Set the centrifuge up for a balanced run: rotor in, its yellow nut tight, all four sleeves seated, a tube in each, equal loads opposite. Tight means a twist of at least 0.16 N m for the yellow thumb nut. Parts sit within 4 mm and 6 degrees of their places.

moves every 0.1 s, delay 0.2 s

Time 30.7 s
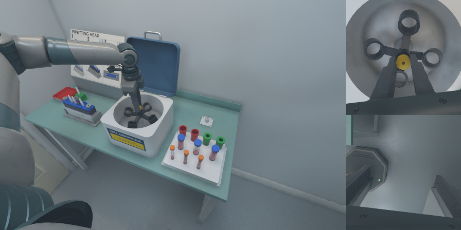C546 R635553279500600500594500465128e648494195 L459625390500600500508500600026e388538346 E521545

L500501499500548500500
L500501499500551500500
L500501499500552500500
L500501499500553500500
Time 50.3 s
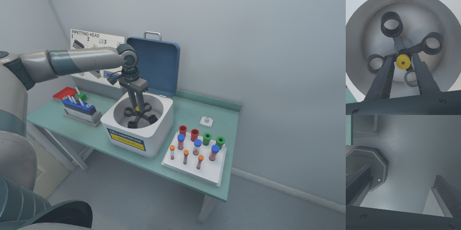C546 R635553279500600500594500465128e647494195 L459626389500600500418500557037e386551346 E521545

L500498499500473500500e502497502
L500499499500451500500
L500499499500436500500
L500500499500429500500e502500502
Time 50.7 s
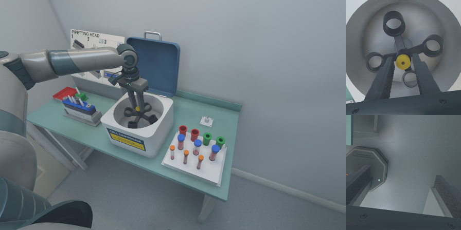C546 R635553279500600500594500465128e647494195 L459626389500600500411500545037e386551346 E521545

L499499499500427500500
L499499499500427500500
L499499499500427500500e502500502
L500499499500427501500
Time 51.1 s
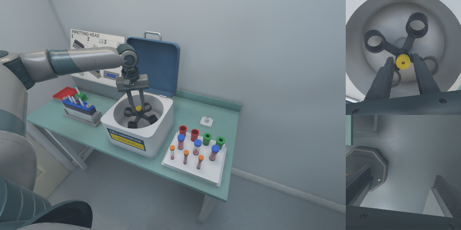C546 R635553279500600500594500465128e647494194 L459626389500600500404500471037e386551346 E521545

L500499499500426501500
L500499499500426500500e502500502
L499500499500426500500
L499499499500427500500
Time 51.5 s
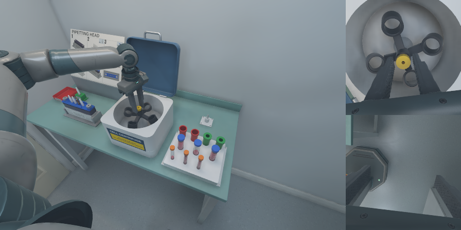C546 R635553279500600500594500465128e647494195 L459626389500600500455500411037e386551346 E521545

L499499499500427500500e502500502
L500499499500427500500
L500499499500426500500
L500499499500426500500e501499502
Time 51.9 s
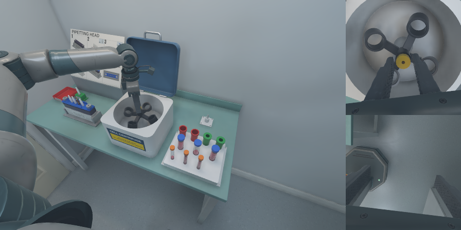C546 R635553279500600500594500465128e647494195 L459626389500600500533500406037e386551346 E521545

L500499499500426500500
L499499499500427500500
L500499499500427500500
L499500499500427500500e501501501
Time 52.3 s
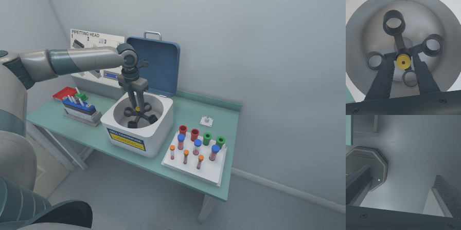C546 R635553279500600500594500465128e647494195 L459626389500600500591500459037e386551346 E521545

L500499499500426500500
L499499499500426500500
L500499499500426500500e501500501
L499499499500427500500
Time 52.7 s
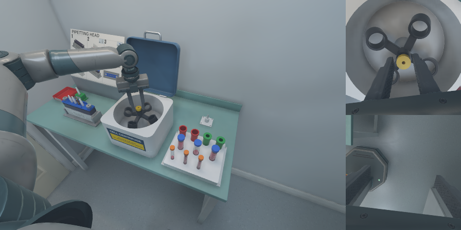C546 R635553279500600500594500465128e647494195 L459626389500600500593500537037e386551346 E521545

L500499499501427500500
L500499499501433500500e501499501
L500499499500453500500
hold
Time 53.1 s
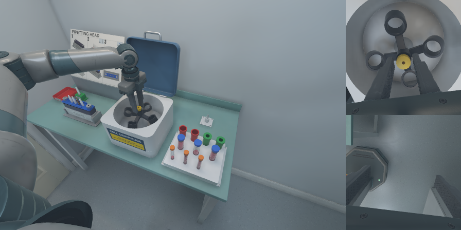C546 R635553279500600500594500465128e647494195 L459626389500600500538500592037e386551346 E521545

hold
L499499499500497500486
hold
hold
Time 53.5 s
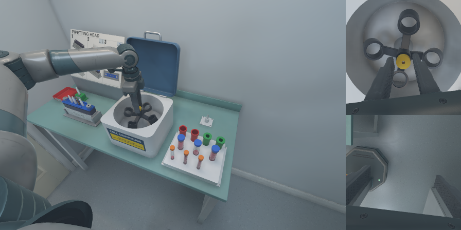C546 R635553279500600500594500465128e647494195 L459626389500600500508500600037e386551346 E521545

hold
L499499499501507500500
L499499499501527500494
L499499499500548500500
L499500499500564500500e501500501
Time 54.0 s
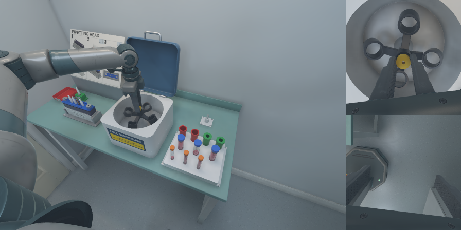C546 R635553279500600500594500465128e647494194 L459626389500600500509500600027e386551346 E521545

L499500499500570500500
L499500499500573500500
L499500499500573500500
L499500499500574500500e501498502
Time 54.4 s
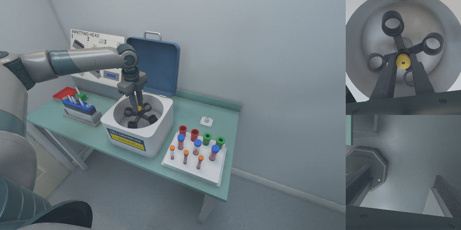C546 R635553279500600500594500465128e647494195 L459626389500600500562500578027e386551346 E521545

L499500499500574500500
L499500499500574500500
L499500499500573500500
L499500499500573500500e502500502
